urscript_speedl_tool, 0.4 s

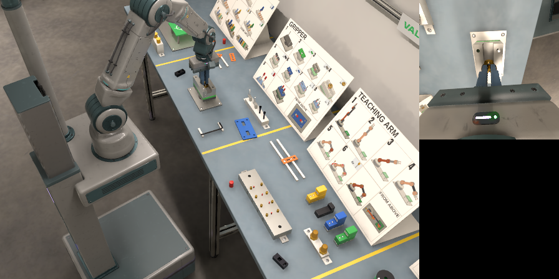R -21 1069 1300, 0 100 1, -90 1 -43, 7. Base. Camera 1160, 0 74 67, 100 0 0

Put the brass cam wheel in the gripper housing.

speedl(in_tool([0.002, 0.000, 0.007, 0.00, 0.00, 0.00]), a=5)
rq_move(204)
set_base([0.000, 0.000, 0.000])
